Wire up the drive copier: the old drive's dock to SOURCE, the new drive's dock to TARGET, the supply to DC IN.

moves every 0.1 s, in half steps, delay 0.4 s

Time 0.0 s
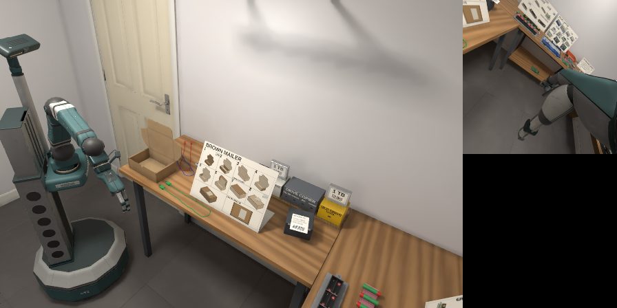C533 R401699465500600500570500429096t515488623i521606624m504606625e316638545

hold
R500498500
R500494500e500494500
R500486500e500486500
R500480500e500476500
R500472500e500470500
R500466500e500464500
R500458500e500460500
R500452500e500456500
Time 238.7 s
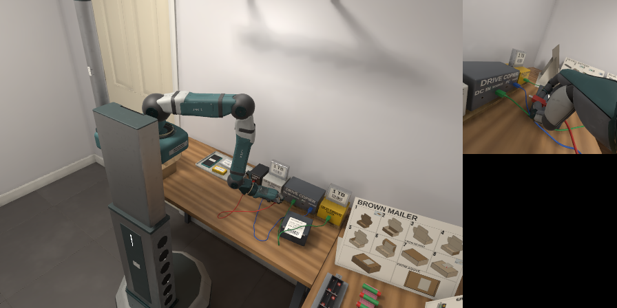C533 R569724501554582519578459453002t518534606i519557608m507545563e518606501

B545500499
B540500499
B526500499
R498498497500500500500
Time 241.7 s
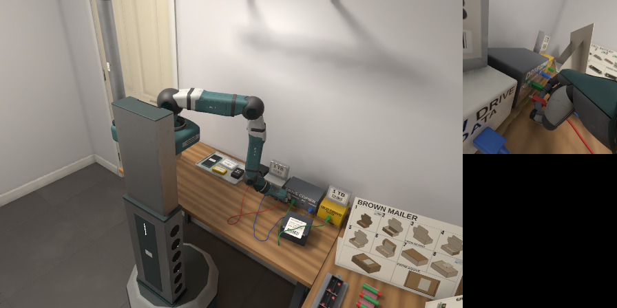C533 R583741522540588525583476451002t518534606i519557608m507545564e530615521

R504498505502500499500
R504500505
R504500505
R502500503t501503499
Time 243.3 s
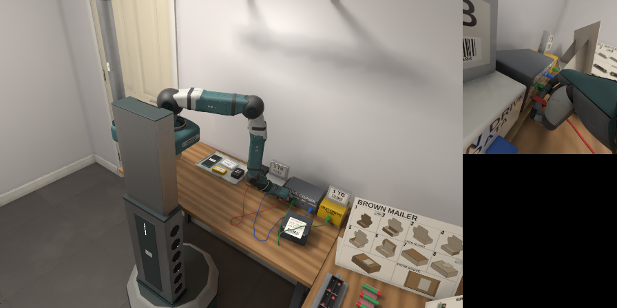C533 R585741526539588528584479451002t518534606i519557608m507545563e530615523

R507502510
R507502510500498500500
R507502510
R508502511
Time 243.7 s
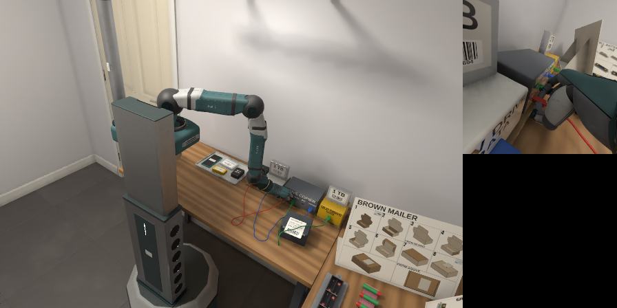C533 R586741526538588529584480451001t517534606i519557608m507545563e530614523

R506502508
R502502503
R500500500
hold
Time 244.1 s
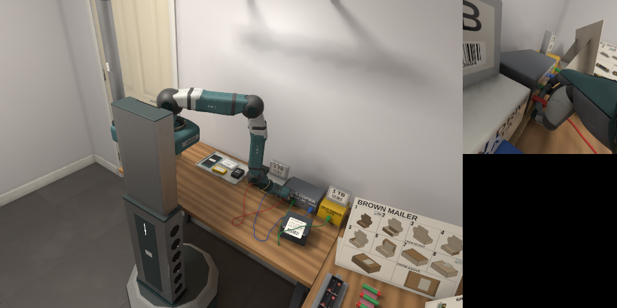C533 R586741527538588530585480451001t517534606i519557608m507545563e530615524

hold
R500502500t502508496i501491495
R498502501t499500500i500499500
R497502500500500500500t500498500i500502500
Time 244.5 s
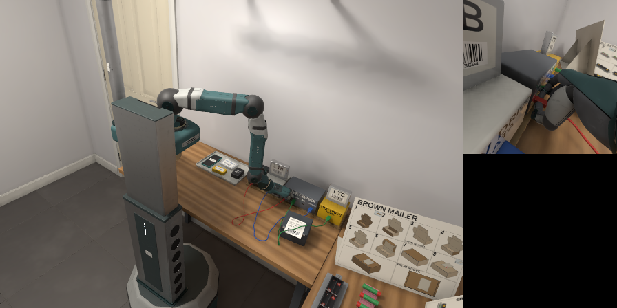C533 R587741528538588530585480451001t516534607i519557608m507545563e530615524

R494500499t500495502i500504500
R492488499t500496500i500504500
R489472498t500498500
R486462491500502500500t500501499
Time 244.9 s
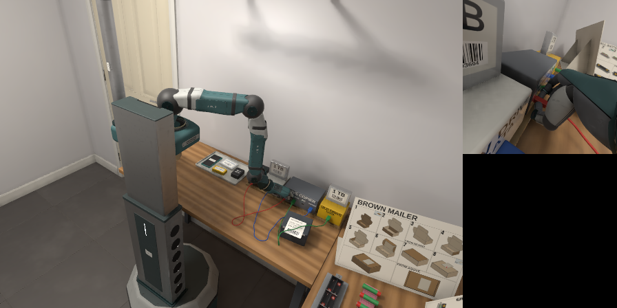C533 R586741528538588529585479451002t516534606i518557608m507545563e530615524

R483460483500504500500i500501500m500499503
R480460472500506500500t501501499i500501499m500499507
R477462468500508500500t501500500m500498507
R479470471500506500500m500500506
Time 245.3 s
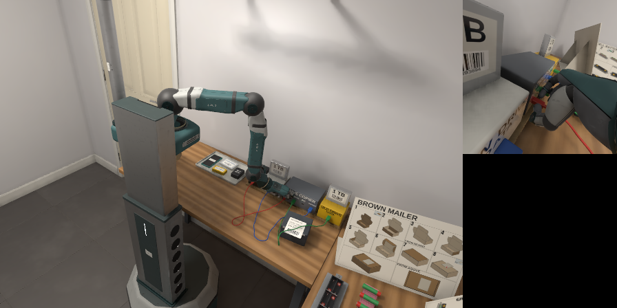C533 R585737527538588529585479451008t516530607i518562608m507545563e530612524

R486478481500504500500i499500500m500500505
R493488490
hold
R499500498
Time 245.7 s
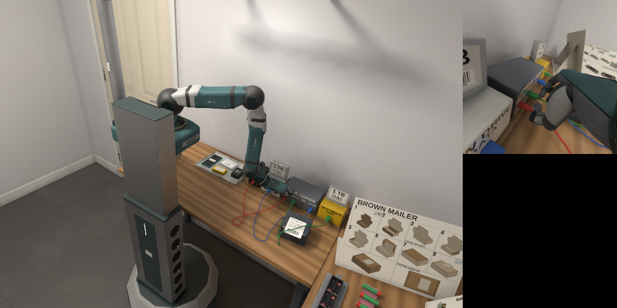C533 R580729522540588527582479447007t517531606i518563608m507543570e529604521

hold
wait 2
R520512490504502522500t500501500
R539524482507502544500
R552528477507504554500i500499500
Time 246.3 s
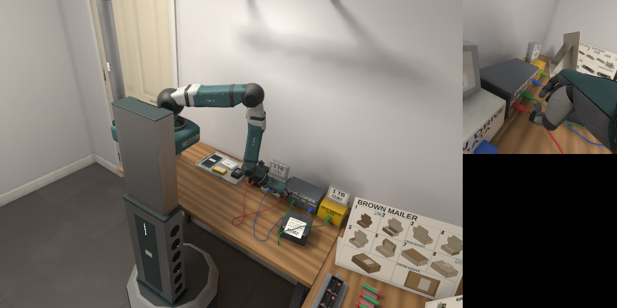C533 R579727519540588527582479446007t517531607i518563608m507543574e528601519

R548530475509502553500
R538534480507502544500
R524540485505502531500
R513538491502500516500
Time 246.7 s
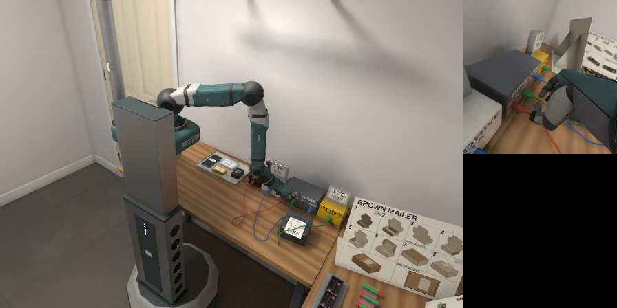C533 R583731518523593529583497445006t517532607i518563608m507543574e527599518

R505532496t500504500i500496500
R502518503t501503498i501496498
R505508506t500503500i500497500
R506500508502500499500t501503498i501496498m500501499
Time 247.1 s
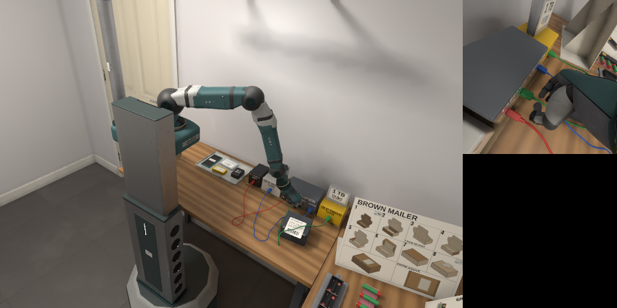C533 R590739515498594533580522444006t517532607i518562608m507543574e528603517

R506500508t500501501i500500501m500501501
R506498508t500502499i500497499m500500499
R506500508t500503499i500496499m500500497
R507500510502500499500
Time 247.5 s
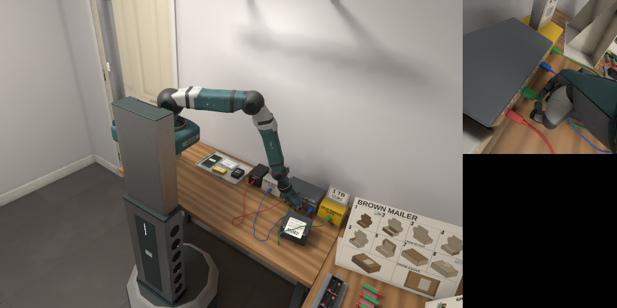C533 R591742515497594533580523444001t518535606i518559607m507543574e529608517

R507498510t501502499m500500497
R509498509t502501500i501498500m500500497
R507498507t502500501i500498500m500500497
R503500500i500499500
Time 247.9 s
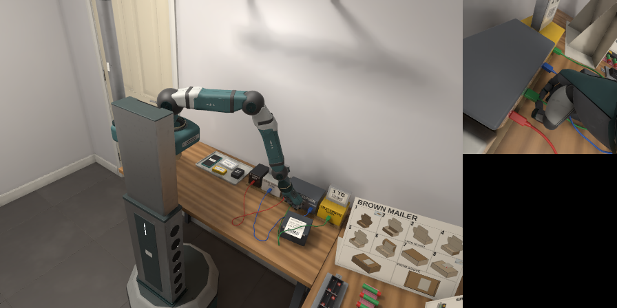C533 R591742516497594534580523444000t517537605i519557607m507544571e529608518

R499500496
R496500491498498501500t502499500i500500499m500500502
R493496487t501497500i500503500m500500505
R493486487498500501500t500496501i499505500
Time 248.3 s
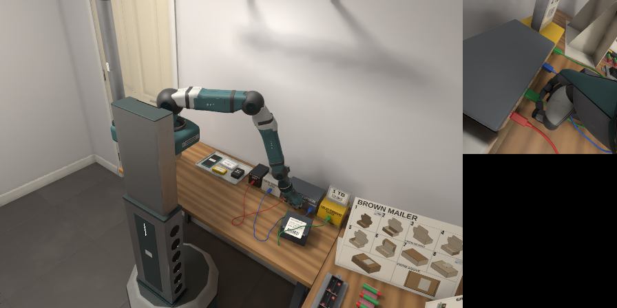C533 R592742517497594535579523444000t516537605i519557608m507544568e529608518

R493474487m499500505
R492464489m499500502
R492460489500502500500t500499500m500500502
R491456487
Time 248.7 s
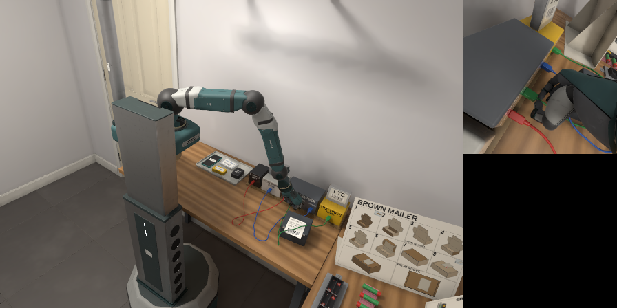C533 R591741516497594533580523444001t518535606i519558607m507543571e529607518

R491456487500502500500
R493462490500502500500
R495474494
R498486497
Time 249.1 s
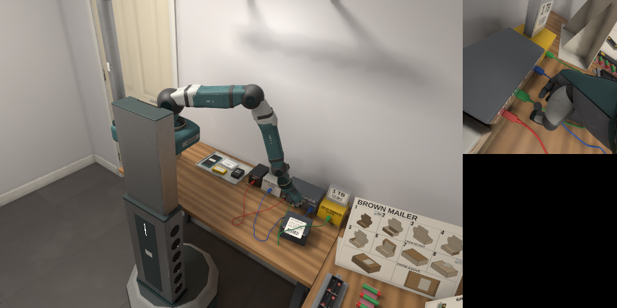C533 R589735513497594533579522443004t517533607i518561607m506543574e528601516

R499494498
R498498501
hold
hold
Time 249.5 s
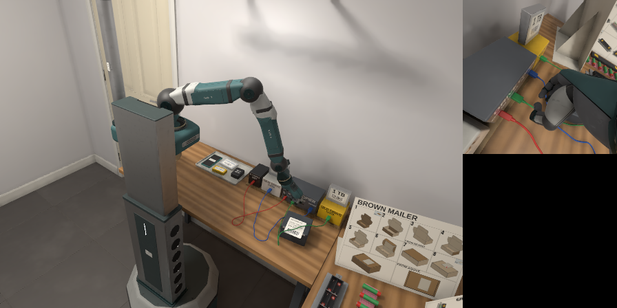C533 R588727511498594533578522442005t517533606i518562607m507543574e526594515

hold
R536512481497500490500
R570524464492498479500
R589532456490498473500
R586532458489498471500
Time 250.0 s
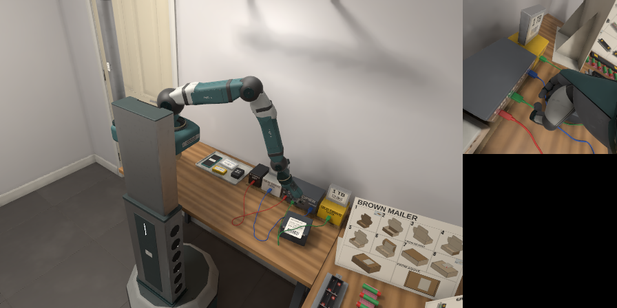C533 R588727511498594533578522442005t517533606i518562608m507543574e525593515

R561538471492500479500
R533546484495500486500
R514544492
R506536498t500502500i500499500
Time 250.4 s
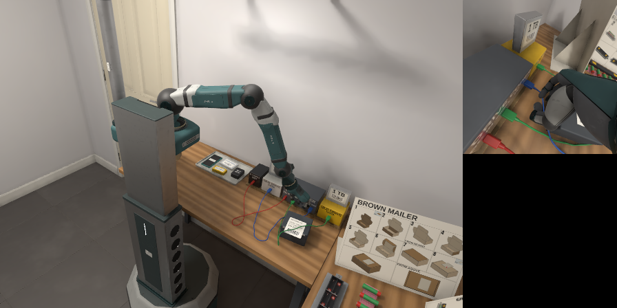C533 R597730507506595530580513442005t517533606i518562608m507543574e527602513

R504520502t501504499i501497499m500500499
R505508506t500503500i500497500m499500500
R506500508502500499500t501503498i501497498m500500499
R506500508t500500501i500499501m500500501
